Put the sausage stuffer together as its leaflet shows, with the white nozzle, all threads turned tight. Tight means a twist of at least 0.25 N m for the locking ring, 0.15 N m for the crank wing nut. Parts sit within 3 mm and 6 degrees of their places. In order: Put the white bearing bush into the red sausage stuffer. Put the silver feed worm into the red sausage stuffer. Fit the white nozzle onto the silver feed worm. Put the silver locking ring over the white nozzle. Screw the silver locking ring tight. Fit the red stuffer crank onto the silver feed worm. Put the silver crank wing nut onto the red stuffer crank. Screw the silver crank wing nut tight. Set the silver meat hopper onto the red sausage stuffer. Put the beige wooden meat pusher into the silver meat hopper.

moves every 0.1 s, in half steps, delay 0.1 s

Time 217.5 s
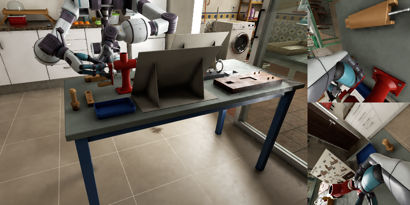C528 R431574481588524541525552418000t521546653i534566655m508566654e317586572 L440592494552549430582448524000t522442650i535436654m506444650e522535602

R504502501t502523491i496487494 L503504497
R504504499t502526490i496485494m499488493
R506506500t503529488i496483493m499486492 L503500497
R504506501t503530487i496483492m499485492
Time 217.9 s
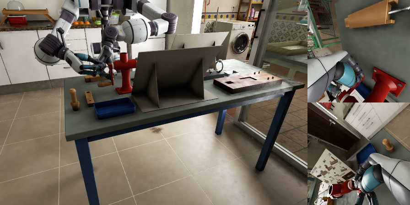C528 R432574481588524542525552418000t521546653i533566655m508565654e317586572 L440592494552549430582448524000t522442650i535436654m506444650e522535602

R499506502501500498500t503525491i497486494m500488494 L501502496
R500508500504500487500t502522491i497487494m501489494
R500512500510500476500m501490494 L501502498
R500512500514500471500t502526489i497485493m499488493 L501502496
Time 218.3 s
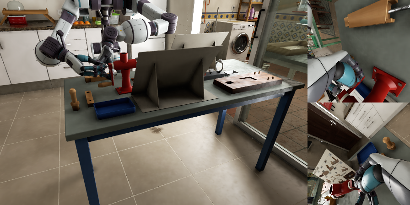C528 R432575481589517542528552419000t521545653i533565655m509565654e318587574 L440593493552549430582448524000t522442650i535436654m506444650e521535602

R500510500513500473500t503529488i497484493m498487493
R504504501508500482500t503530487i497483492m498486492 L501502496
R506502502t503528489i497484493m499487493 L503502497
Rt502521492i497488495m500490495 L503500497
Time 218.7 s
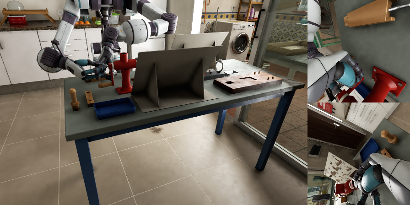C528 R432576481590499543537553423000t521546652i534565654m507565654e323593578 L440593492552549430582448524000t522442650i535436654m506444650e521536602

Rt502523492i496488495
Rt502526490i495486494m498488494
Rt503529488i496484493m498487492
Rt502528488i496484493
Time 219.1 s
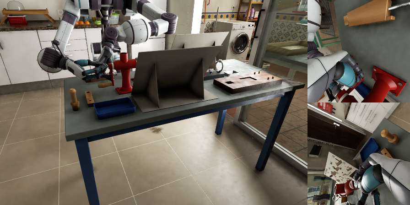C528 R433576481590499543537553423000t521546653i534565655m509565654e323593579 L441593492552549430582448524000t522442650i535436654m506444650e521536602

R504500501t502521492i497487495m499490495
R507500504t502524491i496487494m498489494
R509500505t502527489i496485493m498487493
R509498505t504526488m498488493 Lt504485492
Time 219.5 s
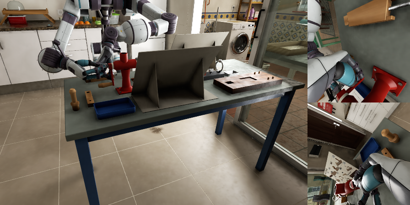C528 R433576482590499543537553423000t521551651i533561653m509563653e324593579 L441593492552549430582448524000t521432646i533442652m506448648e521536602

Lt504491495i497508496
hold
hold
R506498506524500510500
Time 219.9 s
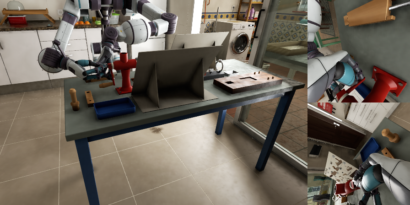C528 R433576482590499543537553423000t520551651i534561653m508564653e324593579 L441593492552549430582448524000t520430645i533442652m507449647e521536602

R506498506549500523500
R506498506559500526500
R508500507561500526500
R509500505560500528500
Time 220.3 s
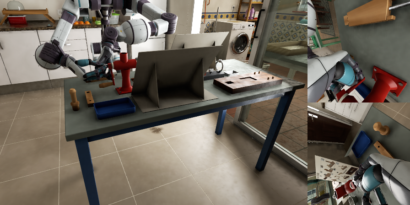C528 R433576482591497542528580447000t520550651i534562653m508565654e322588572 L440593492552549430582448524000t520430645i533442652m507449647e521535602

R509498505556500527500
R509498505534500518500
R509498505512500508500
hold
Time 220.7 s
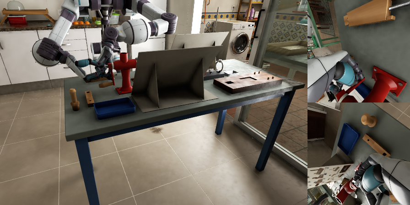C528 R433577482591497541515596475000t520550651i534563653m508565654e324580564 L441593492552549430582448524000t520430645i533442652m507449647e521536602

hold
Rt505526488i495486494
R505498504
R496498501
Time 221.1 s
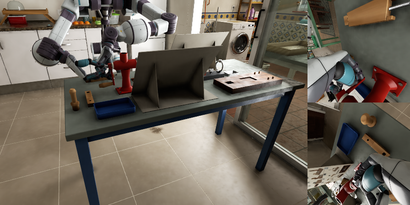C528 R433577482591497541514596476000t520550651i533563654m508565654e324580564 L440593492552549430582448524000t520430645i533442652m507449647e521536602

R492498499
hold
hold
hold
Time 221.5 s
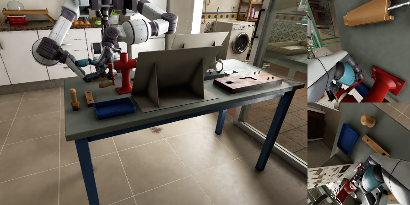C528 R433576482591497541514596475000t520550651i531564654m508565654e323580564 L441593492552549430582448524000t520430645i533442652m507449647e522536602

R498498499499500502500t502513495i499492497m500492496
R499498502498502506500t500499500i500499500m500499500
R499498502i500500499m500500499
Ri499500499m500499499
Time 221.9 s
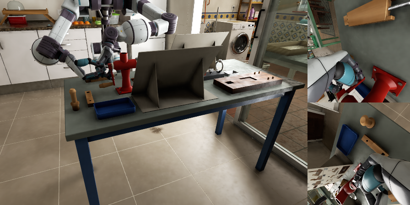C528 R433576482592500540511596474000t520548652i532566655m508567655e323579564 L441593492552549430582448524000t520430645i533442652m507449647e521536602

Rt500501499m500499498
Rt500500499i499500500m500500499
Rt500497500i500504500m499504499
Rt501491501i501513500m500510499
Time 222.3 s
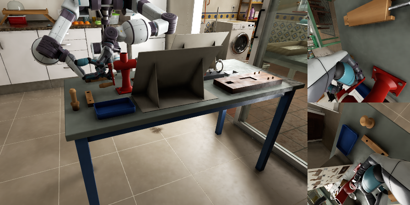C528 R433576482592500540511596474002t520546651i531567655m508569655e322579564 L441593492552549430582448524000t520430645i533442652m507449647e521536602

Rt502485501i502515500m501514499
R504504499t501484501i502514500m501513500
R511516499t501487501i501511500m501511501
R517520493491500495500t500491501i501509500m501509501
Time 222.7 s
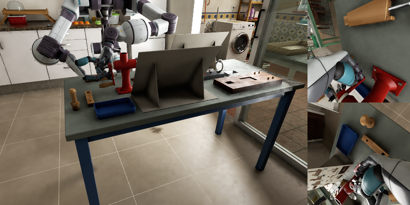C528 R433577482592500540511596474032t521531652i533583655m508583654e323579564 L441593492552549430582448524000t520430645i533442652m507449647e521536602

R521512475467500485500
R519504462448500479500t500499500
R515508461441500474500
R513512468441502474500
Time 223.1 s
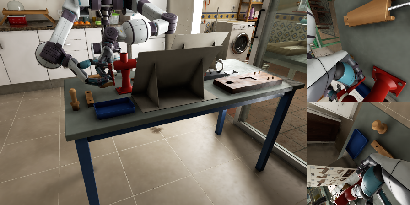C528 R437579476591500541522584450046t521524653i534591655m509591655e326582565 L441593492552549430582448524000t520430645i533442652m507449647e521536602

R509518480441504474500
R503522492449504477500
R497528509473502487500t497503500
R491524522t495502500
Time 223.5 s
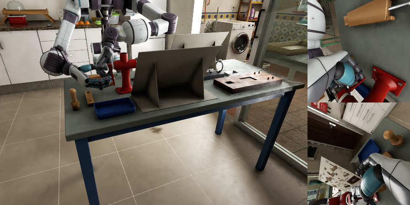C528 R439583473591501541534554423045t526525653i534591655m509591655e331591573 L441593492552549430582448524000t520430645i533442652m507449647e521536602

R486512529499502497500t494500500
R486498531t495498500
R488486530t496496500e472504516
R493476521t498495500
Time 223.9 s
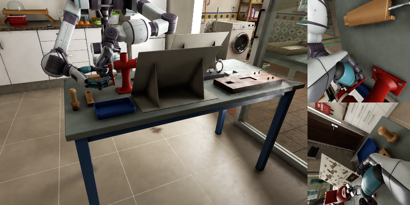C528 R436584478592500540534553422041t520529653i534591655m509591655e328595578 L441593492552549430582448524000t520430645i533442652m507449647e521536602

R497470508t500495500
R503468497t501495500
R507470485t502496501
R510478476t503497501
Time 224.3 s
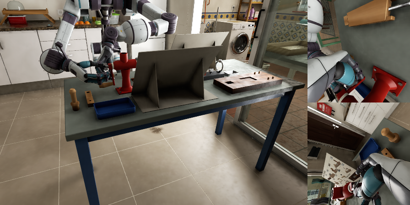C528 R436578479592500540534552422046t517524653i534591655m509591655e325593578 L441593492552549430582448524000t520430645i533442652m507449647e521535602

R512490470t504499501
R512502470t505502500
R509518473t505504500
R507526479t503505500
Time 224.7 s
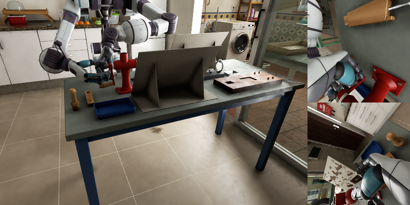C528 R438577474592500540534552422050t521520654i534591655m509591655e329591574 L441593492552549430582448524000t520430645i533442652m507449647e521535602

R501532490t502506499
R497534503t500506499
R492530516t498505499
R489522526t496504499
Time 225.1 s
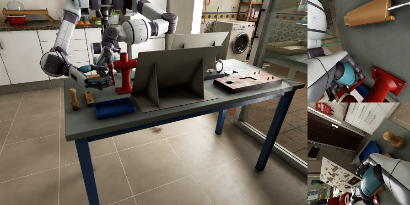C528 R438583472592500540534553422045t526526653i534591655m509591655e331591573 L441593492552549430582448524000t520430645i533442652m507449647e521535602

R488510530t495501500
R488500530t495499500
R491484527t496497501
R495472522t497495501
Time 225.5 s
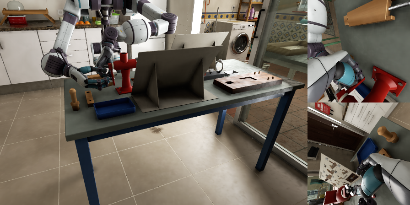C528 R436585478592500540534553422040t521530652i534591655m509591655e327594578 L441593492552549430582448524000t520430645i533442652m507449647e521535602

R498466512t499494501
R502468501
R506472487t502496500
R509478478t503497500
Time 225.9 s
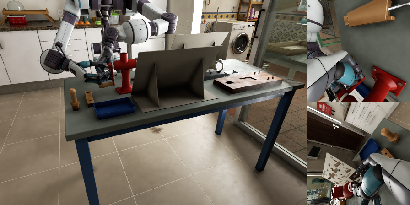C528 R436578480592500540534552422045t518525653i534591655m509591655e324594579 L441593492552549430582448524000t520430645i533442652m507449647e521535602

R512490470
R515502469t504500500
R513514473t504502500
R508524482t503504500
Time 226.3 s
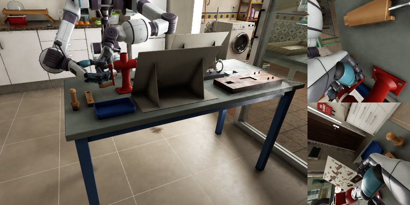C528 R438577474592500540534552422050t521521653i534591655m509591655e328591574 L441593492552549430582448524000t520430645i533442652m507449647e521535602

R501530490t502505500
R496534501t500506500
R492532512t497505500
R491526522t494504499
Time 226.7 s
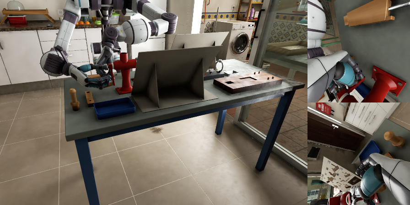C528 R439582472592500540534553422045t528525654i534591655m509591655e331591573 L441593492552549430582448524000t520430645i533442652m507449647e521535602

R487512527t493502499
R488500530t493499500
R489488528t495496500
R492478523t496494501
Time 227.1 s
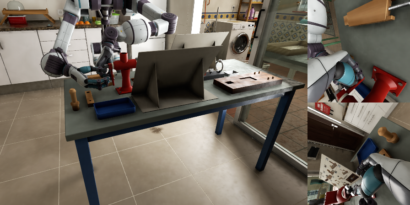C528 R436584478592500540534553422039t521531653i534591655m509591655e327594578 L441593492552549430582448524000t520430645i533442652m507449647e521536602

R496470513t499494501
R499466502t500494501
R506468489t502495500
R509476480t503497500
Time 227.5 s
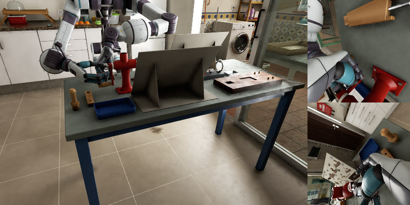C528 R435578480592500540534552422045t517525653i534591655m509591655e324594579 L441593492552549430582448524000t521428644i532444651m507449647e521535602

R510486476t504499500
R510498476t505501500
R512506477
R511512480t504503500
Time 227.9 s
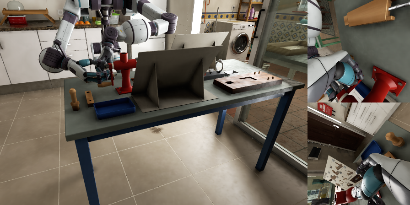C528 R437576475592500540534553422049t520521653i534591655m509591655e328591574 L441593492552549430582448524000t520428644i532444651m507449647e521535602

R509514484t503505500
R506514487t502506500
R504510493t500508500
Rt499510499
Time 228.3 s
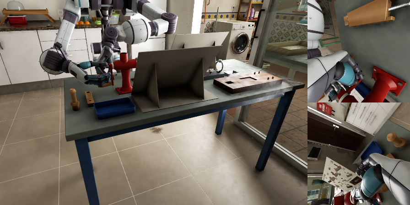C528 R439578472591500540535553422052t524519654i534591655m509591655e331590572 L441593492552549430582448524000t520428643i532444651m507449647e521535602

R501506498t499511499
Rt498512499
Rt498512498
R501512496t498513498
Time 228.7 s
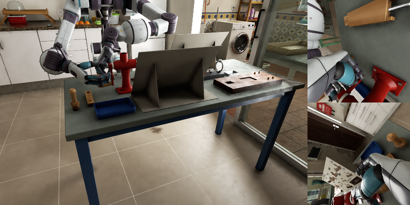C528 R439578472592500540534553422049t524521654i534591655m509591655e331590572 L441593492552549430582448524000t520428643i532444651m507449647e521536602

R501520496t497513498 L501502498
R501520496t497513498
Rt496514498
Rt494515498 Lt505494497
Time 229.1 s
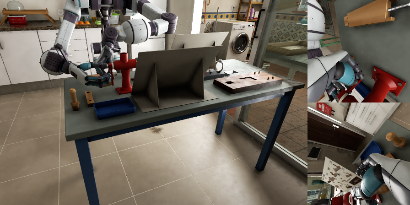C528 R439579472592500540534553422049t525522654i534591655m509591655e331591573 L440593492552549430582448525000t520428643i532444651m507449647e521536602

Rt494515497
Rt493516497
R501500498t493517497
R499486502t492517497
R497486503
R494492504 L501500498
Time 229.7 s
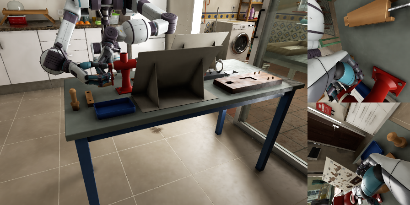C528 R439577472592500540534553422042t521528653i534591655m509591655e331590572 L441593492552549430582448525000t520428644i533444651m507449646e521536602

R476498496t497506498 L489490513
R453502484t498503499 L476474534
R440500478t499499500 L471462549499498502500
R442490479t502493502 L476454553501494504500
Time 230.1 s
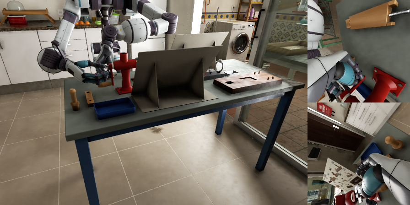C528 R434576471592500540534553422034t517537651i534591655m509591655e328590573 L438590496552549430582448524000t520428644i533443651m507449647e522535602

R451472482t504490502 L501442555503482516500
R463456486t504491502 L528428556504470527500e539488530
R473444491499498502500 L547420556504464533500e547486537
R480434498497498503500 L552418553503462535500e547488541
